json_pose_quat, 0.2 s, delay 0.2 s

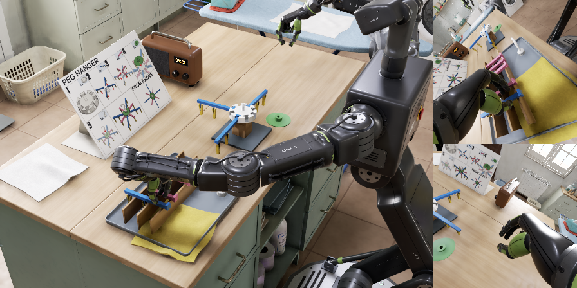R 486 -378 221, 0 26 -97, 99 12 3, 15, tips 15 31 125, 24 62 125, 6 62 125, -10 41 66, -21 39 59. L 500 453 95, 0 0 -100, -1 100 0, 20, tips 15 -30 124, 24 -64 126, 7 -64 125, -10 -40 66, -21 -39 60. Base. Camera -228 1393 1162, 40 -69 -60, -87 -50 0
{"right": {"position": [0.486, -0.378, 0.221], "rotation": [0.086, -0.656, -0.744, -0.098], "gripper": 0.015, "thumb": [0.015, 0.031, 0.125], "index": [0.024, 0.062, 0.125], "middle": [0.006, 0.062, 0.125], "ring": [-0.010, 0.041, 0.066], "little": [-0.021, 0.039, 0.059]}, "left": {"position": [0.500, 0.453, 0.095], "rotation": [0.001, 0.007, -1.000, 0.000], "gripper": 0.020, "thumb": [0.015, -0.030, 0.124], "index": [0.024, -0.064, 0.126], "middle": [0.007, -0.064, 0.125], "ring": [-0.010, -0.040, 0.066], "little": [-0.021, -0.039, 0.060]}, "base": [0.000, 0.000, 0.000]}

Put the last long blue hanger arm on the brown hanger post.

{"right": {"gripper": 0.016}, "left": {"position": [0.501, 0.455, 0.088], "rotation": [0.001, 0.002, -1.000, 0.000], "gripper": 0.016, "thumb": [0.015, -0.031, 0.124], "index": [0.024, -0.063, 0.126], "middle": [0.006, -0.062, 0.124]}}
